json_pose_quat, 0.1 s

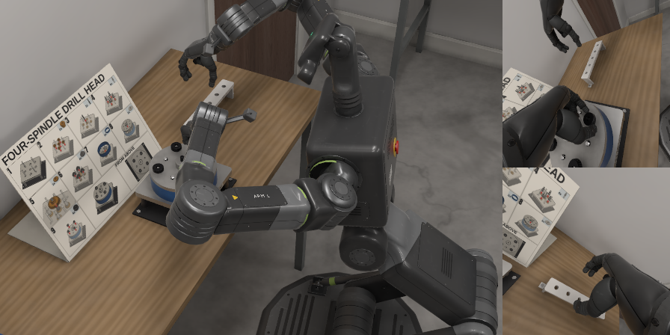R 471 -199 182, 0 1 -100, 97 -25 0, 59, tips 15 10 124, 24 84 125, 6 84 125, -10 40 66, -22 39 60. L 388 32 132, 0 0 -100, -53 85 -1, 17, tips 16 -25 125, 15 -68 125, 7 -45 69, -10 -42 62, -22 -40 56. Camera -45 1357 1391, 17 -71 -68, -97 -23 0
{"right": {"position": [0.471, -0.199, 0.182], "rotation": [0.005, -0.791, -0.611, -0.005], "gripper": 0.059, "thumb": [0.015, 0.010, 0.124], "index": [0.024, 0.084, 0.125], "middle": [0.006, 0.084, 0.125], "ring": [-0.010, 0.040, 0.066], "little": [-0.022, 0.039, 0.060]}, "left": {"position": [0.388, 0.032, 0.132], "rotation": [0.002, -0.275, 0.961, -0.002], "gripper": 0.017, "thumb": [0.016, -0.025, 0.125], "index": [0.015, -0.068, 0.125], "middle": [0.007, -0.045, 0.069], "ring": [-0.010, -0.042, 0.062], "little": [-0.022, -0.040, 0.056]}}

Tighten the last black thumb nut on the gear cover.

{"right": {"thumb": [0.015, 0.009, 0.124], "index": [0.024, 0.083, 0.125], "middle": [0.006, 0.083, 0.125]}, "left": {"position": [0.389, 0.032, 0.132], "rotation": [0.002, -0.275, 0.961, -0.003], "gripper": 0.000, "thumb": [0.015, -0.037, 0.123], "index": [0.017, -0.055, 0.123], "little": [-0.022, -0.040, 0.057]}}
